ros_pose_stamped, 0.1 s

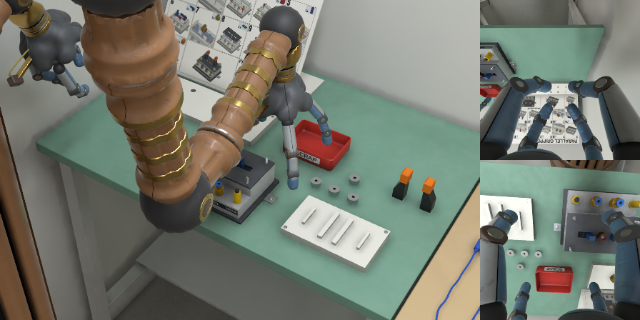R 569 -82 121, 0 0 -100, 55 84 0, 195, tips 0 -110 179, 109 0 179, 0 110 179, -110 0 179. L 380 304 221, 46 7 -88, -72 61 -33, 50, tips 0 35 179, 35 0 179, 0 -35 179, -34 0 179. Base. Camera -348 -800 1102, 56 50 -66, 67 -74 0
right_pose: {position: {x: 0.5689, y: -0.0817, z: 0.1211}, orientation: {x: 0.287, y: 0.958, z: -0.001, w: 0.001}}
right_gripper: {position: 0.1954}
right_thumb: {thumb_x: 0.0000, thumb_y: -0.1100, thumb_z: 0.1790}
right_index: {index_x: 0.1092, index_y: 0.0000, index_z: 0.1787}
right_middle: {middle_x: 0.0002, middle_y: 0.1097, middle_z: 0.1789}
right_ring: {ring_x: -0.1098, ring_y: 0.0000, ring_z: 0.1788}
left_pose: {position: {x: 0.3801, y: 0.3036, z: 0.2209}, orientation: {x: -0.434, y: 0.869, z: -0.076, w: 0.228}}
left_gripper: {position: 0.0498}
left_thumb: {thumb_x: 0.0000, thumb_y: 0.0348, thumb_z: 0.1792}
left_index: {index_x: 0.0350, index_y: 0.0000, index_z: 0.1789}
left_middle: {middle_x: 0.0000, middle_y: -0.0346, middle_z: 0.1789}
left_ring: {ring_x: -0.0341, ring_y: 0.0000, ring_z: 0.1787}
base: {forward: 0.0000, left: 0.0000, turn_left: 0.000}

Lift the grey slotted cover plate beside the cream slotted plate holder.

right_pose: {position: {x: 0.5613, y: -0.0654, z: 0.1224}, orientation: {x: 0.357, y: 0.934, z: -0.001, w: 0.000}}
right_thumb: {thumb_x: 0.0000, thumb_y: -0.1099, thumb_z: 0.1791}
right_index: {index_x: 0.1096, index_y: 0.0000, index_z: 0.1786}
right_middle: {middle_x: 0.0002, middle_y: 0.1096, middle_z: 0.1783}
right_ring: {ring_x: -0.1096, ring_y: 0.0000, ring_z: 0.1785}
left_pose: {position: {x: 0.3803, y: 0.3038, z: 0.2209}, orientation: {x: -0.433, y: 0.869, z: -0.076, w: 0.228}}
left_gripper: {position: 0.0491}
left_thumb: {thumb_x: 0.0000, thumb_y: 0.0345, thumb_z: 0.1783}
left_index: {index_x: 0.0349, index_y: 0.0000, index_z: 0.1785}
left_middle: {middle_x: 0.0000, middle_y: -0.0344, middle_z: 0.1784}
left_ring: {ring_x: -0.0344, ring_y: 0.0000, ring_z: 0.1784}
base: {forward: -0.0001, left: 0.0000, turn_left: 0.000}
